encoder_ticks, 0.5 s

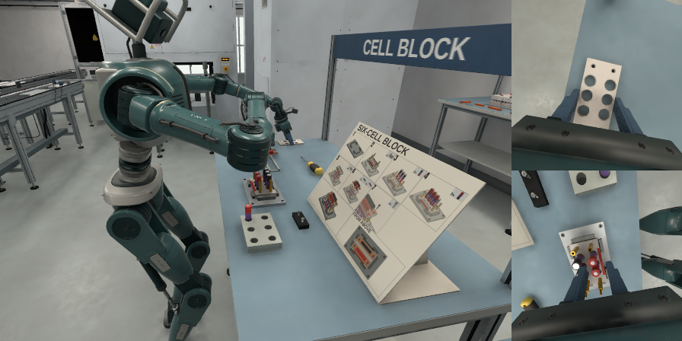R joints 76 41 -79 123 -98 97 -9, 361 -126 116, 0 0 -100, -100 0 0, 34. L joints 82 45 -105 58 -89 49 15, 638 392 15, 37 0 -93, 0 -100 0, 61. Torso joints 430. Base. Camera 208 -950 484, 16 89 -42, 98 -18 -1
2913,2512,1150,3444,933,3153,1940,34,2986,2559,852,2707,1030,2602,2224,61,430,0,0,2048

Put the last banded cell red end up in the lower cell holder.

2867,2801,1181,3576,944,3108,1789,34,2986,2559,852,2707,1030,2602,2224,52,430,0,0,2048
